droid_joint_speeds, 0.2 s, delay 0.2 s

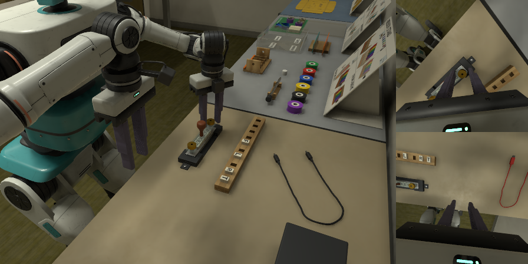R joints 100 50 -77 122 -74 103 79, 355 -189 188, 0 0 -100, -7 -100 0, 39. L joints 53 41 -49 118 71 -114 23, 392 197 51, -1 0 -100, 64 77 0, 41. Torso joints 256. Base. Camera 664 -628 613, -29 77 -57, 93 36 0

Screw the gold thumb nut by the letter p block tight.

[0.00, 0.00, 0.00, 0.00, 0.00, 0.00, 0.00, 0.69, 0.00, 0.00, 0.00, 0.00, 0.00, 0.00, 0.00, 0.74, 0.000, 0.000, 0.000, 0.00]
